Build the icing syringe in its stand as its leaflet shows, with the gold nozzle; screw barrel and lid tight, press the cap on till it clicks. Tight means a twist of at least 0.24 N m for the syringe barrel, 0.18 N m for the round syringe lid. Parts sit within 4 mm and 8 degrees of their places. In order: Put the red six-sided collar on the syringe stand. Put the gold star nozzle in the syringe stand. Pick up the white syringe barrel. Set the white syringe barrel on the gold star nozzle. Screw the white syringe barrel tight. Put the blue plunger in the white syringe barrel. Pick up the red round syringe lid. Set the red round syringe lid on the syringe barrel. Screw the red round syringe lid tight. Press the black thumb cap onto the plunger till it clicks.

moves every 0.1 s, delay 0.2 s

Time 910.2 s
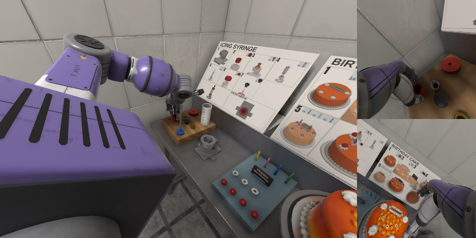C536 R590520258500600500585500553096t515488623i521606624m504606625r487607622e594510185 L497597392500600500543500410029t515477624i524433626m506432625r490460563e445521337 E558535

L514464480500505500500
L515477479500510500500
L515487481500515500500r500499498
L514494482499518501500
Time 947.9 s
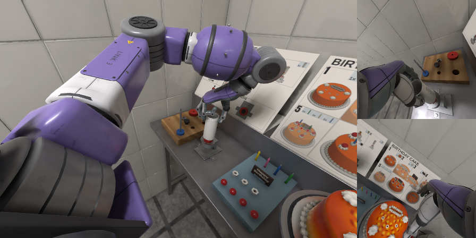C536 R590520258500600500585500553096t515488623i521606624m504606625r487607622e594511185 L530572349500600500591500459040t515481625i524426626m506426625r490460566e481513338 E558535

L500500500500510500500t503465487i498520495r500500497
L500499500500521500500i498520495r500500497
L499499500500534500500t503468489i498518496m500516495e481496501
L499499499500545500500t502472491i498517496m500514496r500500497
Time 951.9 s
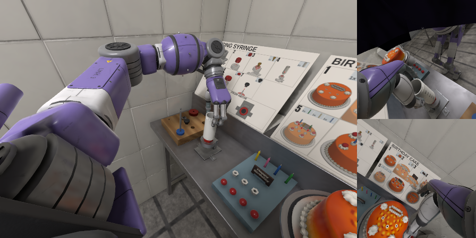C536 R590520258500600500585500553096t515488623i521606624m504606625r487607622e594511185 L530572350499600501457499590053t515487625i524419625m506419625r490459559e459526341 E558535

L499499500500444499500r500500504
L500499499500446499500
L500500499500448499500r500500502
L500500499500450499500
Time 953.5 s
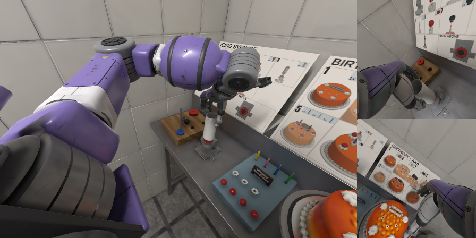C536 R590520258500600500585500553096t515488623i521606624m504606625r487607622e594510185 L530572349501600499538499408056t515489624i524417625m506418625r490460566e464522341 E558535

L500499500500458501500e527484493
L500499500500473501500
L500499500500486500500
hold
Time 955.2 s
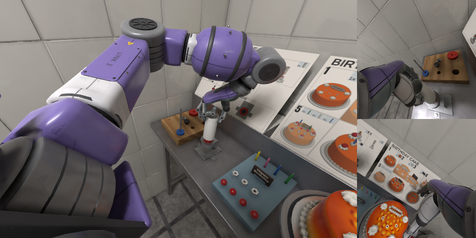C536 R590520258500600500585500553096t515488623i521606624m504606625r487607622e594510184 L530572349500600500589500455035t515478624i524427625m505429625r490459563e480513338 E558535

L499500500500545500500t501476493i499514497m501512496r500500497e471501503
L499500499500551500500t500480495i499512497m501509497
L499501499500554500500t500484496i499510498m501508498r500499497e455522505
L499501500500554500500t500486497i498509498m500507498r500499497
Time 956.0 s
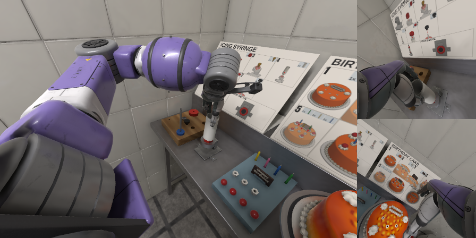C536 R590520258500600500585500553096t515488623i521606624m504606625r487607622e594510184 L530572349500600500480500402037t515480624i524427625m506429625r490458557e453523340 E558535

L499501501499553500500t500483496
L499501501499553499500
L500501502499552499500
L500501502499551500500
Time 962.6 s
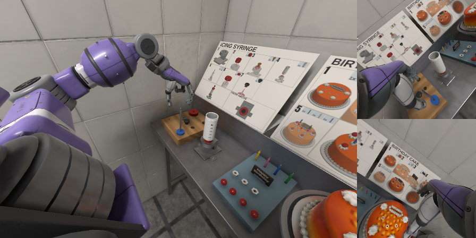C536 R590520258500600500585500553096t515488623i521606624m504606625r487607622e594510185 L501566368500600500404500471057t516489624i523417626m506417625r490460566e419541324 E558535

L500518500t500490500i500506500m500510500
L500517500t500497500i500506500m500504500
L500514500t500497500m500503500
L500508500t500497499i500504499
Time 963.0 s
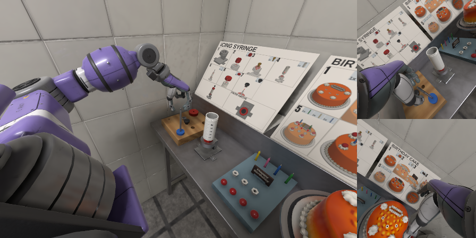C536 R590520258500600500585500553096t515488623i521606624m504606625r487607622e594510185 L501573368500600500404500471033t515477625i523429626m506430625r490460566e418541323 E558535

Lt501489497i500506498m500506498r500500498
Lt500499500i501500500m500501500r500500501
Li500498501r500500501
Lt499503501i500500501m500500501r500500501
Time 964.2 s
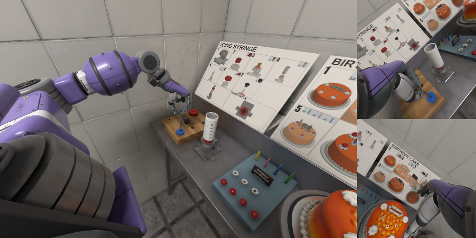C536 R590520258500600500585500553096t515488623i521606624m504606625r487607622e594510185 L502577368500600500404500471011t515467625i524442626m506440626r490460566e417542323 E558535

Lt500495500m500506500
Lt500496499m500502499
L500497500t500495498i499503498m500502498r500500499
L500492500r500500497
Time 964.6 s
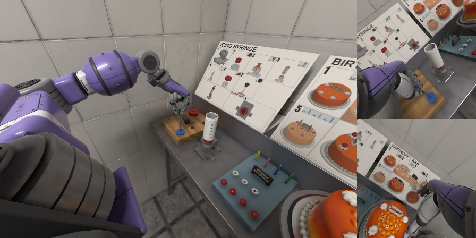C536 R590520258500600500585500553096t515488623i521606624m504606625r487607622e594510185 L502577368500600500404500471000t515462625i524448626m506447626r490460566e417542323 E558535

L500484500i499502499
L501476499t500497499i500501500m500503499r500500497
L504467498
L508462495
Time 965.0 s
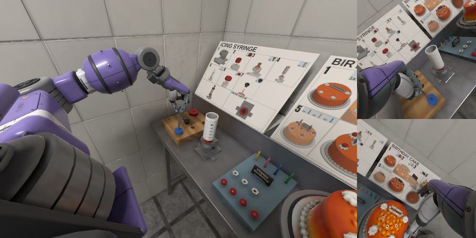C536 R590520258500600500585500553096t515488623i521606624m504606625r487607622e594510185 L502572368500600500404500471000t515461624i524449625m506446626r490460564e418541324 E558535

L513458492500499500500
L518457489500498500500
L523458484500497500500
L527462481
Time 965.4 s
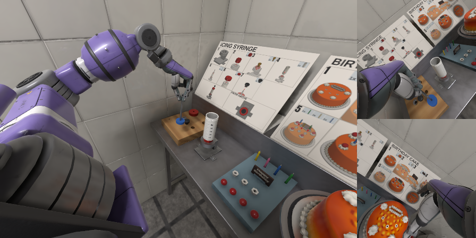C536 R590520258500600500585500553096t515488623i521606624m504606625r487607622e594510185 L505558366500600500405500470000t515461624i524449626m506446626r490460562e422538327 E558535

L531467479500498500500
L532472479500498500500
L530480480
L527487482
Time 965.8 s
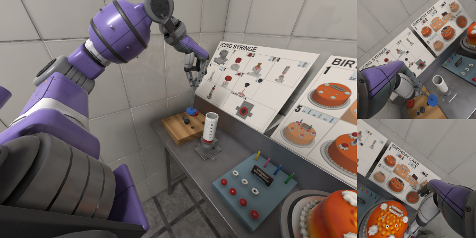C536 R590520258500600500585500553096t515488623i521606624m504606625r487607622e594510185 L516541358500600500406500467000t515461624i524449626m506446626r490460562e432532333 E558535

L521494486
L515498490
L508502494
L503505497
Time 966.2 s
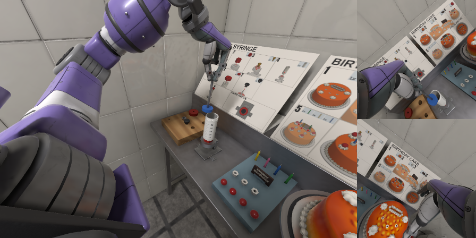C536 R590520258500600500585500553096t515488623i521606624m504606625r487607622e594510185 L527535350500600500406500466000t515461624i524449626m506446626r490460562e442527337 E558535

hold
L500502500
hold
L500500500
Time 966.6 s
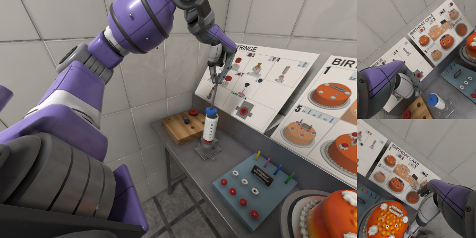C536 R590520258500600500585500553096t515488623i521606624m504606625r487607622e594510185 L529536349500600500406500466000t515461624i524449626m506446626r490460562e443527337 E558535

L500500500
L502503500
L503508500
L502511500
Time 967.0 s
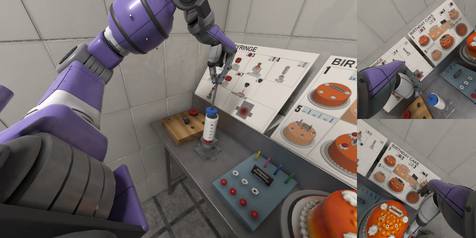C536 R590520258500600500585500553096t515488623i521606624m504606625r487607622e594510185 L529536349500600500406500466000t515461624i524449626m506446626r490460562e443527337 E558535

L501511500
L500507500
hold
L500500500
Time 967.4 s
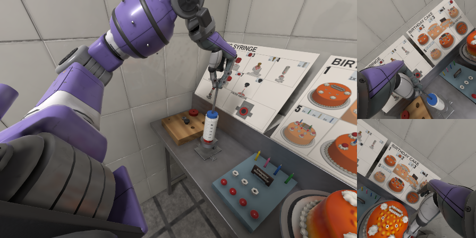C536 R590520258500600500585500553096t515488623i521606624m504606625r487607622e594510185 L530541349500600500406500466000t515461624i524449626m506446626r490460562e442528337 E558535

hold
L500501500
L500509500
L500519500
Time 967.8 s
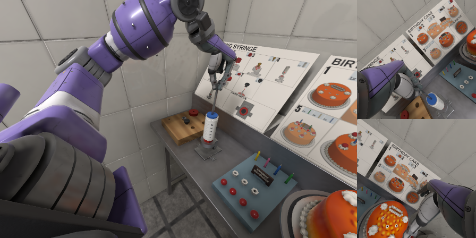C536 R590520258500600500585500553096t515488623i521606624m504606625r487607622e594510185 L530541349500600500406500466000t515461624i524449626m506446626r490460562e442528337 E558535

L500530499
L501535500
L501534500
L500532500
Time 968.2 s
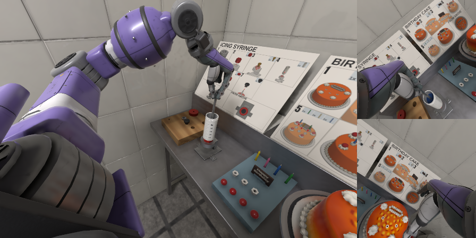C536 R590520258500600500585500553096t515488623i521606624m504606625r487607622e594510185 L531551349500600500406500466000t515461624i524449626m506446626r490460562e439530336 E558535

L500524499
L500516499
hold
L500502500
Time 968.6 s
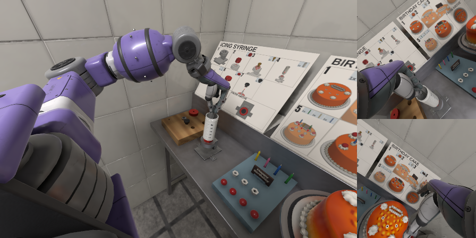C536 R590520258500600500585500553096t515488623i521606624m504606625r487607622e594510185 L531563348500600500406500466000t515461624i524449626m506446626r490460562e435533335 E558535

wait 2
Lt500498500i500501500m500502499
Lt501500500i500499500m500500501
L499500501t500501500m500499500
Lt500502500i500497501m500498500
L500500500t500502500i500497500m500497499
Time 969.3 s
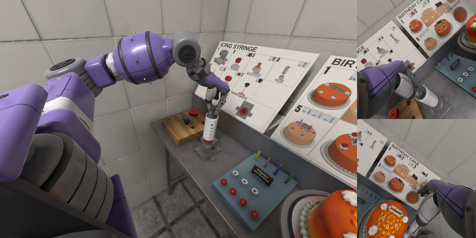C536 R590520258500600500585500553096t515488623i521606624m504606625r487607622e594510185 L531564348500600500406500466000t516462625i524449626m506446626r490460562e435533335 E558535

Lt500503500i500496500m500497500
Lt500508500i500489500m500492500r500500501
Lt500513500i500484500m500488500r500500503
Lt499517500i500482500m500484500
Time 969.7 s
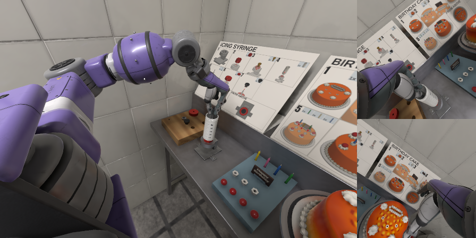C536 R590520258500600500585500553096t515488623i521606624m504606625r487607622e594510185 L531564349500600500406500466004t516465625i524448626m506443626r490460562e435533335 E558535

Lt499518500i499485499m500483500
Lt500518500i500481499m500482500r500500501
Lt500517500i500481499m500483500r500500501
Lt500510499
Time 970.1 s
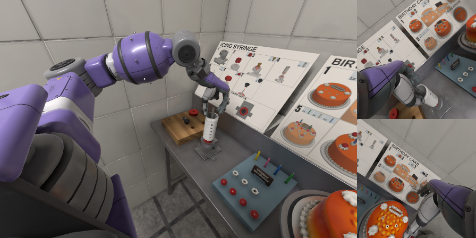C536 R590520258500600500585500553096t515488623i521606624m504606625r487607622e594510185 L531564349500600500406500466043t515484625i523427626m506424626r490460565e435533335 E558535

hold
Lt500501500
hold
hold
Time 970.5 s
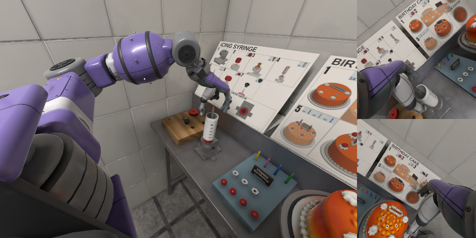C536 R590520258500600500585500553096t515488623i521606624m504606625r487607622e594510185 L531564349500600500406500466072t515497624i524410626m506410626r490460566e435533335 E558535

hold
L499494501
L499483501
L499479505500498500500
L498483512500496500500
L496496524500493500500
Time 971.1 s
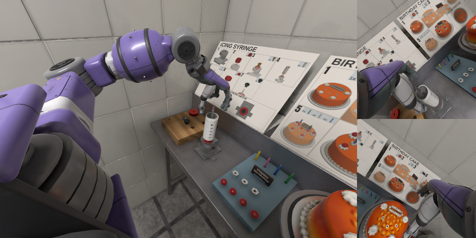C536 R590520258500600500585500553096t515488623i521606624m504606625r487607622e594510185 L530561349500600500406500466071t515496625i524410626m506410626r490460566e435533335 E558535

L494513536500489500500
L493524545500486500500
L493528547500485500500
L493528548500485500500
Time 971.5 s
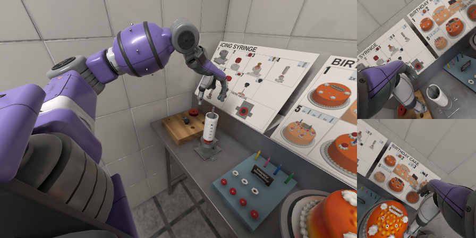C536 R590520258500600500585500553096t515488623i521606624m504606625r487607622e594510185 L529559359500600500410500456072t515496625i524410626m506410626r490460566e436533335 E558535

L494528547501485500500
Re499500500 L493529548501485500500e510499504
L493528548501485500500
L493526547501485500500
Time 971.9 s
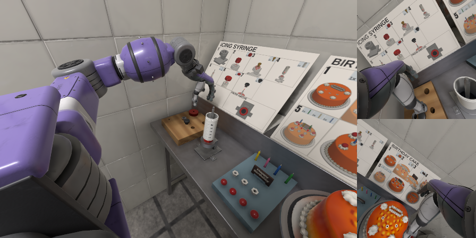C536 R590520258500600500585500553096t515488623i521606624m504606625r487607622e594510185 L526571379500600499422500437072t515496625i524410626m506410626r490460566e438534336 E558535

L494528545501485500500
L495524540501488500500
L496519532501490500500
L498511519501494500500
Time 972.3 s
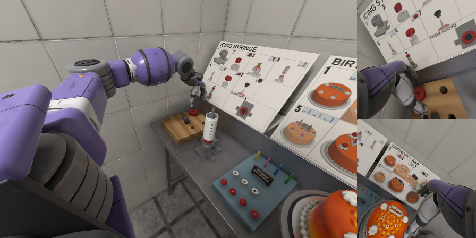C536 R590520258500600500585500553096t515488623i521606624m504606625r487607622e594510184 L523582399500600499438499422072t515496625i524410626m506410626r490460566e445534339 E558535

L499505508
hold
hold
L499509500
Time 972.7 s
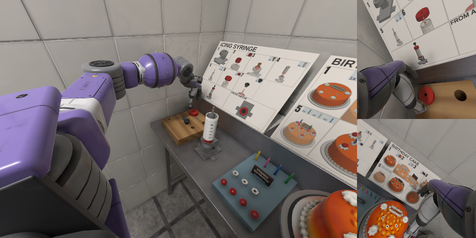C536 R590520258500600500585500553096t515488623i521606624m504606625r487607622e594510184 L522588409500600500445500416072t515496625i524410626m506410626r490460566e451535340 E558535

L499518500
L498525500
L499526500
L500523501
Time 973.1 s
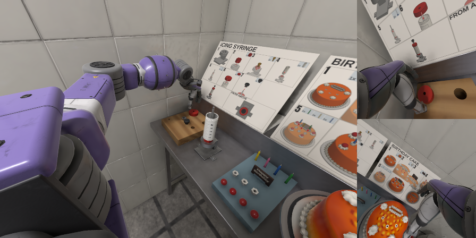C536 R590520258500600500585500553096t515488623i521606624m504606625r487607622e594510185 L521592409500600500445500416072t515496625i524410626m506410626r490460566e451536340 E558535

L501518501
L501510500
hold
L500501500
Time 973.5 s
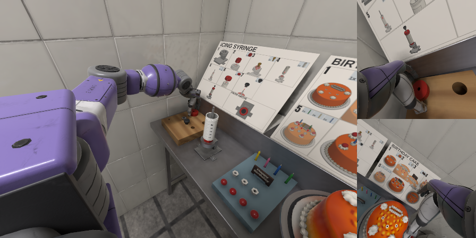C536 R590520258500600500585500553096t515488623i521606624m504606625r487607622e594510184 L521602409500600500445500416072t515496625i524410626m506410626r490460566e452538340 E558535

hold
L500500500t500499500i500502500m500502500
Lt500493500i500507500m500508500
Lt500490500i500511500m500512500
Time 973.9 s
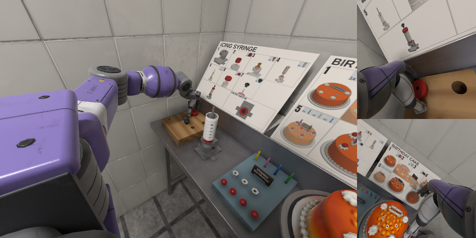C536 R590520258500600500585500553096t515488623i521606624m504606625r487607622e594510184 L521603409500600500445500416071t515496625i524410626m506410626r490460566e452538341 E558535

Lt500490500i500511500m500512500
Lt500490500i500506500m500506500
Lt500498500i500505500m500505500
Lt500497500m500504499
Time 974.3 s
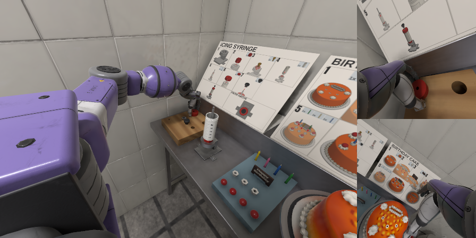C536 R590520258500600500585500553096t515488623i521606624m504606625r487607622e594510185 L521602409500600500445500416050t515487625i524421626m506422626r490460566e452538341 E558535

Lt501483497i499511498m500511497r500500498
Lt503467491i498516496m500516494r500500497
Lt503464489i498517496m500517494
L500498500t503465490i498518496m499518494r500500497
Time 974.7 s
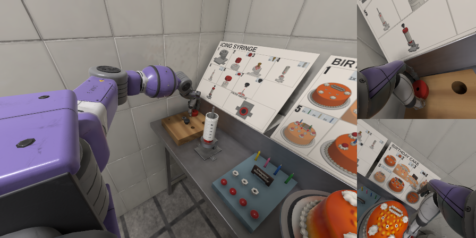C536 R590520258500600500585500553096t515488623i521606624m504606625r487607622e594510185 L521602409500600500445500416047t515486625i524424626m506424625r490460566e452538341 E558535

L500488498t502470493i498516497m500516496r500500497
L500477495500498500500t502474495i499514498m500514497
L501473485500489500500t502480496i499511498m500511497r500500497
L503472475500480500500t501485498i499508499m500509498e491490499
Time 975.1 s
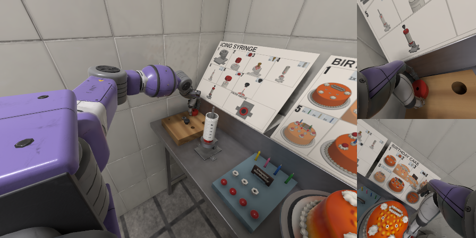C536 R590520258500600500585500553096t515488623i521606624m504606625r487607622e594510184 L521599408500600500446500416044t515484624i524425625m506425625r490460561e451537340 E558535

L506469466500473500500t501489498i499506499m500507498r500499497e496490499
L506467460499469501500t501491499i499505499m500505499e503491501
L506466458499468501500r500499498e511491503
L506464457500467500500t501485498i499507499m500507498r500499499e518490504
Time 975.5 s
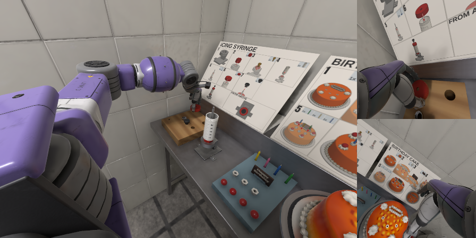C536 R590520258500600500585500553096t515488623i521606624m504606625r487607622e594510185 L523588399500600500469500405045t515486624i524425625m506425625r490459558e448534339 E558535

L506465459500468501500t502480497i499509499m500509498r500499499e525488504
L507465460499469501500t502478496m500510497r500498499e532486505
L507468464499472501500i499510498e531485503
L505474468499477501500t501480497e527483501
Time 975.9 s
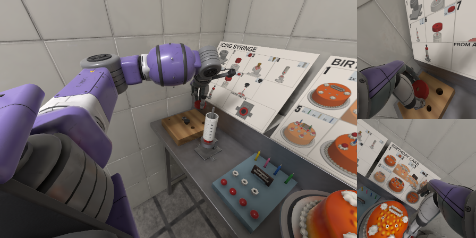C536 R590520258500600500585500553096t515488623i521606624m504606625r487607622e594510185 L525573381501600501516500401045t515486624i524425625m506426625r490458556e454530341 E558535

L505478471499479501500t501482498m500509498e523466496
L506475469499477501500t501483498i498509499e524448490
L505470466499474501500i498508499m500508498e526439483
L504472466499472501500e526444479
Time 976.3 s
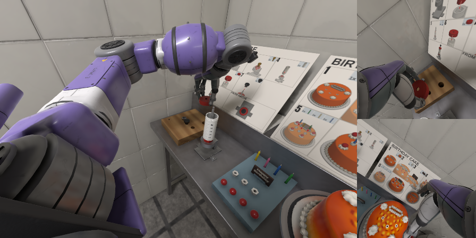C536 R590520258500600500585500553096t515488623i521606624m504606625r487607622e594510184 L528560365501600501553500416045t515486624i524425625m506426625r490456556e467515340 E558535

L504478471499472501500t502484498e525455478
L504492478499480501500i499508499m500507498e519476486
L503508485499491500500t501485498i499507499e511496497
L501514492e504507503
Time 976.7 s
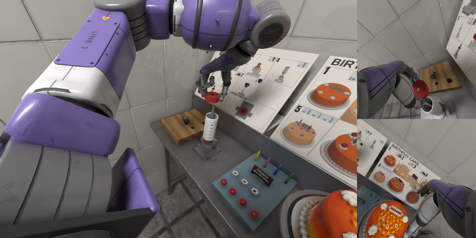C536 R590520258500600500585500553096t515488623i521606624m504606625r487607622e594510185 L529551354500600501579500439045t515486625i524425626m506426625r490456556e475499333 E558535

L501507497
hold
hold
L500501500
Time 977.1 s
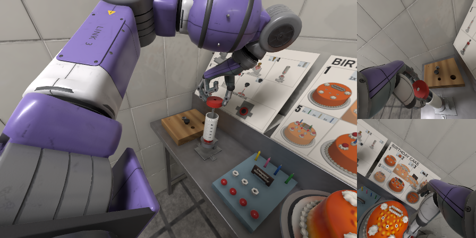C536 R590520258500600500585500553096t515488623i521606624m504606625r487607622e594510184 L530553349500600500584500445045t515486625i524425626m506426625r490456556e477499333 E558535

L499507500500500501500
L499512500
L500515500e501510505
L500517500e501514507
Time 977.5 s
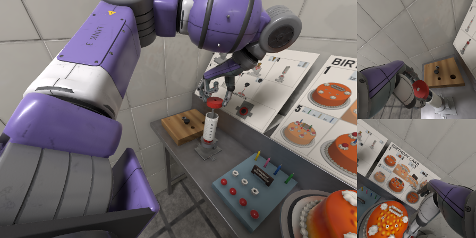C536 R590520258500600500585500553096t515488623i521606624m504606625r487607622e594510185 L530555349500600500584500445045t515486625i524425626m506426625r490456556e478499333 E558535

L499520500
L499521499
L500517499
L500512500
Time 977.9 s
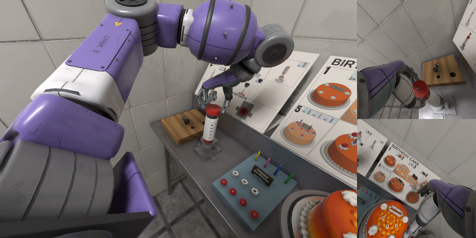C536 R590520258500600500585500553096t515488623i521606624m504606625r487607622e594510184 L530562349499600500584501445045t515486625i524425626m506426625r490456556e478504335 E558535

L500507500
L500503500
Lt500483497i499508498
L500502500t500482497
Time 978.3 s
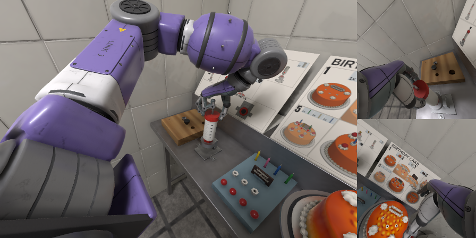C536 R590520258500600500585500553096t515488623i521606624m504606625r487607622e594510185 L530568349499600500584501445045t515486624i524425626m506426625r490456556e479506336 E558535

L500502500499501500500i499509498m500508498
L500502500499510500500t500480497i499510499m500509498
L500501500500522500500t501478496i499511498m500510497e487507504
L500502501500535500500
L500502502500544500500t500479496i499511498e466519508
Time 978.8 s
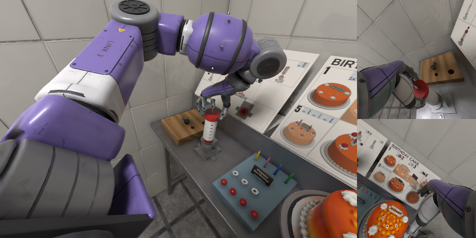C536 R590520258500600500585500553096t515488623i521606624m504606625r487607622e594510185 L530568349499600499580500441045t515485624i524425625m506426625r490456556e478507336 E558535

L500501501499550500500m500510498e459528508
L500501501499551499500t500480497e455533505
L501501501500551499500e453536502
L501501501500550499500
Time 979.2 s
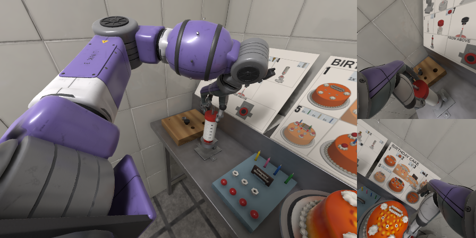C536 R590520258500600500585500553096t515488623i521606624m504606625r487607622e594510185 L530568350499600499533500406045t515485624i524425625m506426625r490456556e465514339 E558535

L500501501500551499500t501481497i499509499m500509498
L500501500500552499500t501482497m500508498
L500502500500551499500
L501502500500551500500t502483497
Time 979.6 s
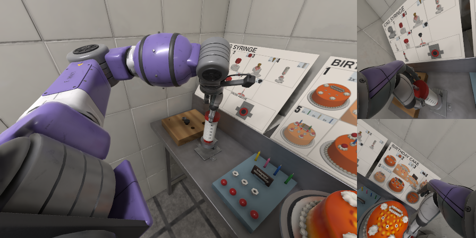C536 R591520258500600500585500553096t515488623i521606624m504606625r487607622e594510184 L530568350500600499461499408045t514486624i524425625m506426625r490456556e446527338 E558535

L501501500500550500500t502484498i499508499
L501502500500551499500
L501502499499550499500
L500502499499551500500
